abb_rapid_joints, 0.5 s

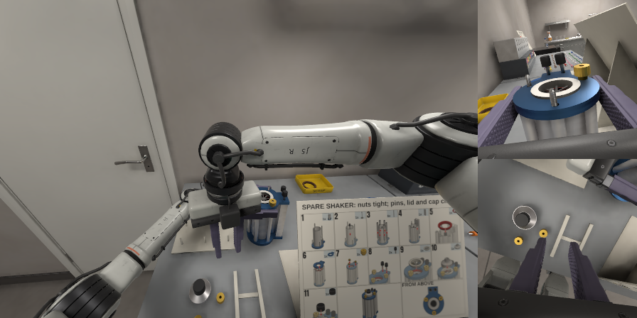R joints 104 12 -93 98 -76 88 -109, 390 12 176, 0 0 -100, 25 -97 0, 34. L joints 48 6 -39 55 -60 66 -87, 552 -122 164, -4 -100 0, -100 4 -1, 100. Torso joints 401. Base. Camera 161 -4 537, 87 -4 -48, -4 -100 0
T_ROB_R: MoveAbsJ [104.4,11.8,-93.2,98.3,-76.1,87.9,-108.7], vmax, fine, tool0;
T_ROB_R: g_MoveTo 34.0;
T_ROB_L: MoveAbsJ [47.9,6.1,-39.2,54.6,-59.8,65.7,-87.4], vmax, fine, tool0;
T_ROB_L: g_MoveTo 100.5;
Set_torso [400.9];
Set_base [0.0,0.0,0.0];

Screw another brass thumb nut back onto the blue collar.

T_ROB_R: MoveAbsJ [97.2,2.0,-96.6,100.5,-84.0,82.4,-128.8], vmax, fine, tool0;
T_ROB_L: MoveAbsJ [47.8,6.2,-39.2,54.8,-59.8,65.5,-86.9], vmax, fine, tool0;
T_ROB_L: g_MoveTo 90.5;
Set_torso [399.9];
Set_base [-0.1,0.0,0.0];
